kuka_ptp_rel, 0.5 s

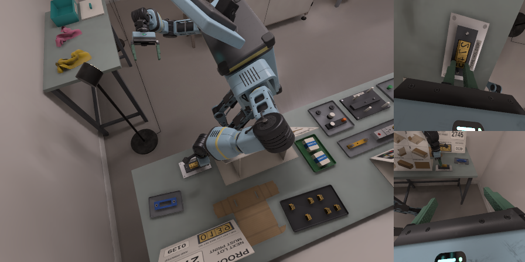R joints 86 40 -29 111 -77 79 -38, 481 -114 321, 14 86 -50, 95 2 31, 110. L joints 0 124 -6 127 -90 41 49, 387 416 50, 16 2 -99, 5 -100 -1, 18. Torso joints 432. Base. Camera 416 710 988, -7 -45 -89, -95 30 -8

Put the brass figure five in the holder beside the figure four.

L: PTP_REL {A1 -0.61, A2 -0.12, A3 0.30, A4 -0.27, A5 -0.14, A6 -0.18, A7 -0.47}
L: GRIP(34.2)
